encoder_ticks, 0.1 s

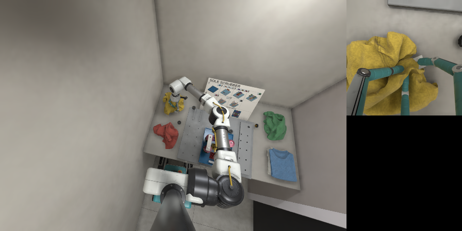R joints 75 4 -90 51 -102 79 79, 607 84 814, 0 0 -100, -86 52 0, 22, tips 0 -7 200, 33 19 200, -5 5 198. Torso joints 399. Base. Camera 50 6 1901, 40 7 -92, 16 -99 0
2898,2093,1029,2625,883,2948,2947,22,0,-7,200,33,19,200,-5,5,198,399,0,0,2048

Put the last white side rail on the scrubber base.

2900,2094,1029,2628,884,2951,2948,8,0,-2,198,33,19,199,0,0,196,399,0,0,2048
